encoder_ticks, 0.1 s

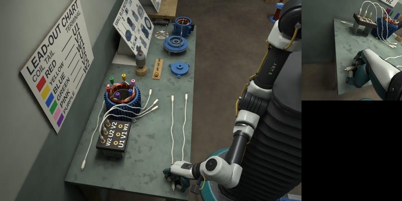R joints 6 2 73 -42 -77 119, 421 -367 4, 29 -11 -95, -25 -97 3, 14, tips 17 27 106, 17 67 108, 7 43 74, -10 40 66, -21 39 60. Torso joints 458. Base. Camera 752 -300 911, -58 -28 -77, -44 90 0
2118,2067,2884,1574,1170,3399,14,17,27,106,17,67,108,7,43,74,-10,40,66,-21,39,60,458,0,0,2048

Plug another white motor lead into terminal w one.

2121,2066,2868,1571,1180,3408,14,17,27,106,17,67,108,7,43,74,-10,40,66,-21,39,59,458,0,0,2048
